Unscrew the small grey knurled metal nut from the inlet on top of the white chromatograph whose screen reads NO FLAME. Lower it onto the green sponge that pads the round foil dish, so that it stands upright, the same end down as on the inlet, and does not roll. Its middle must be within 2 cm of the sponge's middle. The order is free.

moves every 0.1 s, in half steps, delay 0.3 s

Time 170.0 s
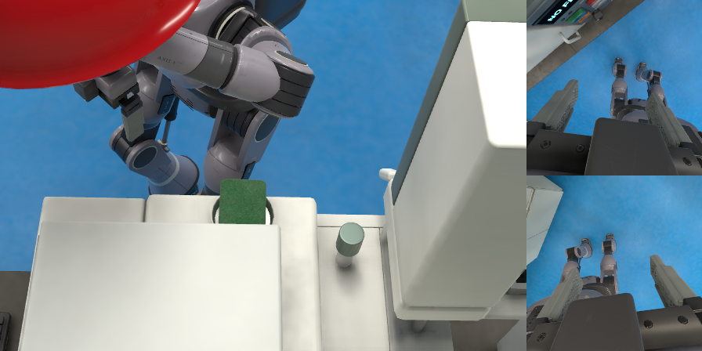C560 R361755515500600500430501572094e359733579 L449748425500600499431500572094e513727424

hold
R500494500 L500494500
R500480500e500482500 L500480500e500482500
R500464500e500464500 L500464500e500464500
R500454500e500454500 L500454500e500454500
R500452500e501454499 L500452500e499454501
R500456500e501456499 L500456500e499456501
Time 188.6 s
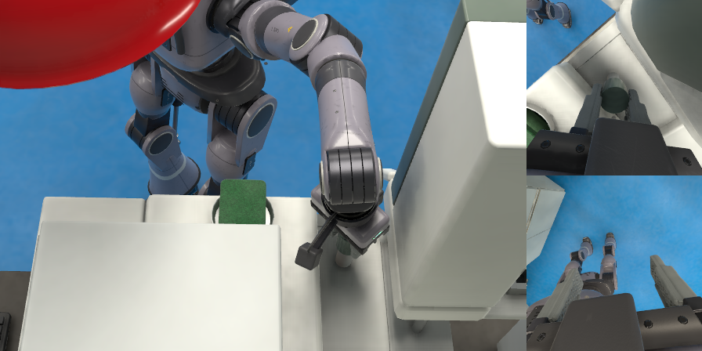C560 R361741515501600500430501572094e359719579 L536741367513598511566500424034e529713428

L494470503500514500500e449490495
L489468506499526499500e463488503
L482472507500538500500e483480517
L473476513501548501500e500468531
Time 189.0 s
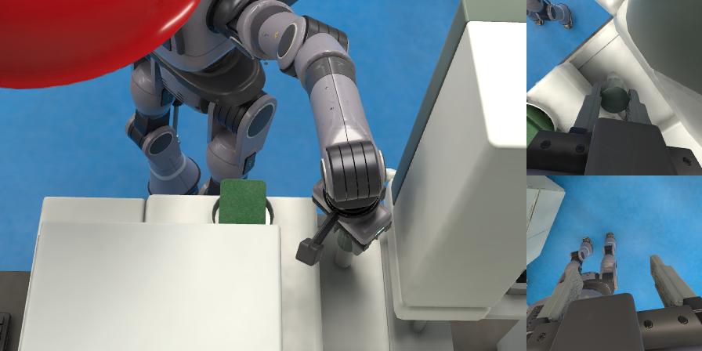C560 R361741515500600500430501572094e359719579 L537738367513598512564501423035e522712427

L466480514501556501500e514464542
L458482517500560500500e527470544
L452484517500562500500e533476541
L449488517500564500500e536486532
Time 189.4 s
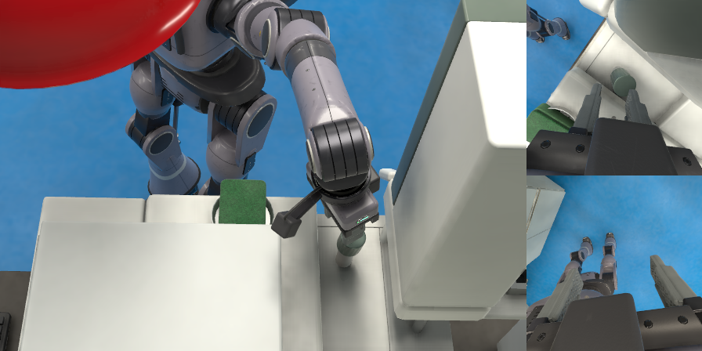C560 R361741515500600500430501572094e359719579 L533732369516598508542500409035e518707430

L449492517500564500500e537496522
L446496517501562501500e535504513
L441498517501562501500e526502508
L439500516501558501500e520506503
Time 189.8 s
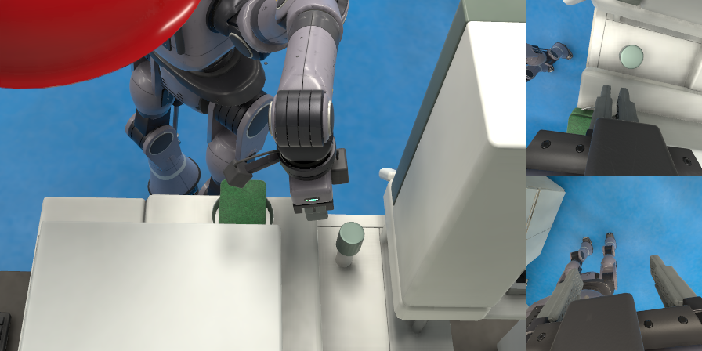C560 R361741515501600500430501572094e359719579 L524729372518598501502500400011e524702439

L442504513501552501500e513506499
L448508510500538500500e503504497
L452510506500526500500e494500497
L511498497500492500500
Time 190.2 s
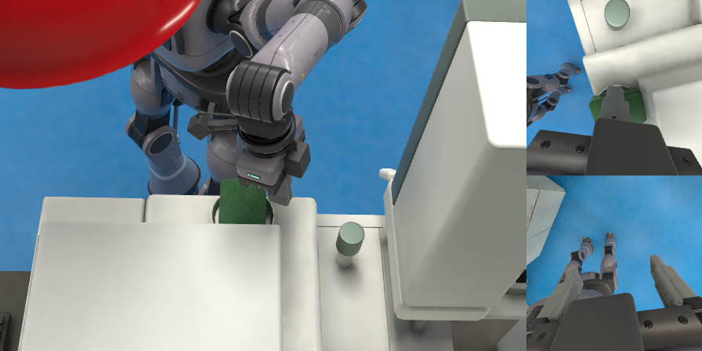C560 R361741515500600500430501572094e359719579 L510728376515598492452500412000e530702441

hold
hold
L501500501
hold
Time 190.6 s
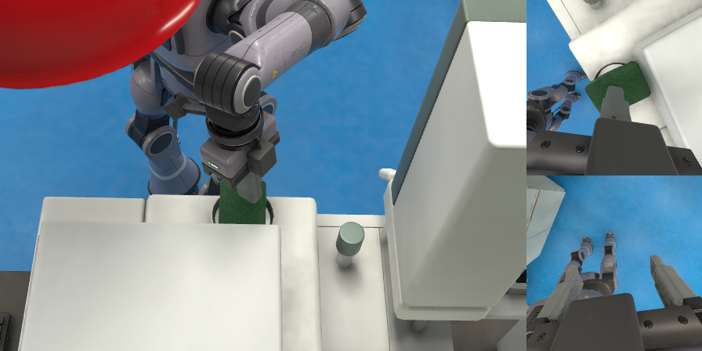C560 R361741515501600500430501572094e359719579 L502729378514598489436500423000e530703440

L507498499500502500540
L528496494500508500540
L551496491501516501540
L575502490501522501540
